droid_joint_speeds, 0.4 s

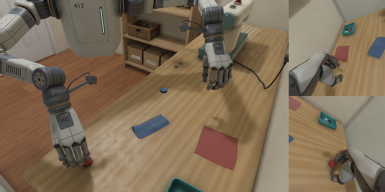R joints 71 29 -81 87 -131 60 -136, 545 -41 41, 0 0 -100, 94 34 0, 48, tips 15 16 124, 21 78 125, 4 79 125, -12 79 122, -27 81 109. L joints 65 99 -67 113 83 -51 17, 401 395 133, 0 -1 -100, -100 1 0, 28, tips 16 -25 124, 21 -68 125, 4 -68 125, -12 -69 121, -28 -71 110. Torso joints 484. Camera 890 78 506, -76 14 -63, 17 98 1

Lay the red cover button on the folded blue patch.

[0.01, -0.06, 0.00, -0.09, 0.02, -0.01, -0.03, 0.50, 0.000, 0.000, 0.000, 0.000, 0.000, 0.000, 0.000, 0.000, 0.000, 0.000, 0.000, 0.000, 0.000, 0.000, 0.000, 0.00, 0.00, 0.00, 0.00, 0.00, 0.00, 0.00, 0.71, 0.000, 0.000, 0.000, 0.000, 0.000, 0.000, 0.000, 0.000, 0.000, 0.000, 0.000, 0.000, 0.000, 0.000, 0.000, 0.000]
